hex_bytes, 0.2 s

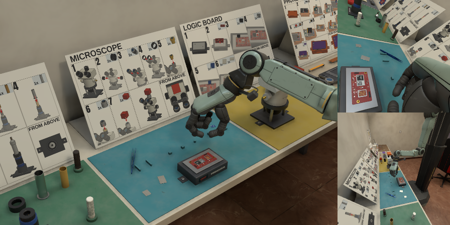R 122 728 1015, 0 99 -12, -100 0 6, 2, tips 22 41 129, 24 72 131, 8 52 89, -13 49 80. Camera 790, 1 53 85, 100 -1 0

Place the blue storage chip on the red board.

6807B17FE79B7FAB33FAD800800800800800800800800800800800800
